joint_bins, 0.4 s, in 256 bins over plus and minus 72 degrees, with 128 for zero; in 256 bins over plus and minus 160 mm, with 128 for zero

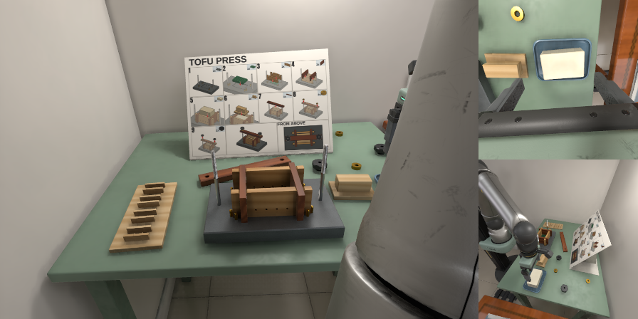R joints 37 24 5 96 -2 61 -31, 477 -283 873, 1 0 -100, 0 -100 0, 110. Torso joints 355. Base. Camera -23 82 1156, 87 2 -50, -1 -100 -6

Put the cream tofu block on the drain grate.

130 135 130 132 126 117 128 254 128 128 128 128
